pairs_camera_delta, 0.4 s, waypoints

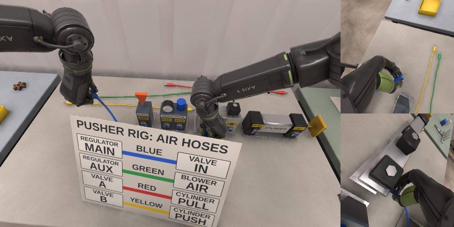R 130 79 629, -31 61 73, 95 23 21, 5, tips 13 36 124, 25 59 126, 6 54 125, -10 41 57, -22 41 52. L -243 -64 517, 13 12 98, 66 -75 1, 10, tips 14 -36 124, 23 -60 126, 6 -60 125, -10 -43 56, -22 -42 51. Base. Camera 601, 0 -61 -79

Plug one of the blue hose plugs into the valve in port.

R: position x=+0 y=-10 z=+4 rotation rx=+1.3 ry=+0.0 rz=+0.2 grip=-5 thumb thumb_x=+4 thumb_y=+20 thumb_z=-8 index index_x=-3 index_y=-11 index_z=-4 middle middle_x=-1 middle_y=-6 middle_z=-4 ring ring_x=-1 ring_y=+1 ring_z=+0 little little_x=+0 little_y=+0 little_z=+1 | L: position x=+0 y=-1 z=+2 rotation rx=-0.2 ry=+0.0 rz=+0.0 grip=-10 thumb thumb_x=+2 thumb_y=-27 thumb_z=-12 index index_x=-2 index_y=+13 index_z=-4 middle middle_x=+0 middle_y=+14 middle_z=-6 ring ring_x=+0 ring_y=+0 ring_z=+0 little little_x=+0 little_y=+0 little_z=+0
